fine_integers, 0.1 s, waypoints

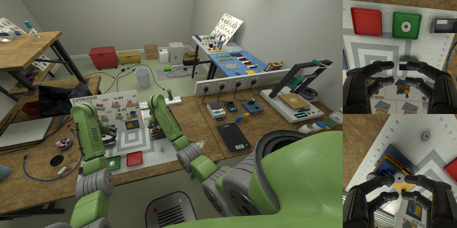R 556 -56 110, 9 7 -99, -62 79 0, 18, tips 18 -17 130, 18 17 130, -18 11 128, -18 -10 128. L 538 249 137, 0 0 -100, 2 100 0, 22, tips 18 19 131, 18 -19 130, -18 -19 130, -18 18 130. Base. Camera 106 -21 787, 60 -19 -78, -29 -96 0
55588,-5645,11042,-9920,28665,506,1798,1808,-1735,13030,1842,1663,13007,-1842,1093,12811,-1842,-1029,12787,53773,24921,13739,243,31407,3,2223,1842,1923,13052,1842,-1900,13024,-1842,-1899,13024,-1842,1838,13007,0,0,0

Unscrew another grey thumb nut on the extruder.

54882,-5111,10930,-17188,25143,927,395,1811,-1391,12881,1842,1073,12795,-1842,1130,12824,-1842,-1146,12763,53828,24948,13697,293,31400,15,2144,1842,1894,12989,1842,-1862,13019,-1842,-1861,13018,-1842,1864,13020,-9,-1,0
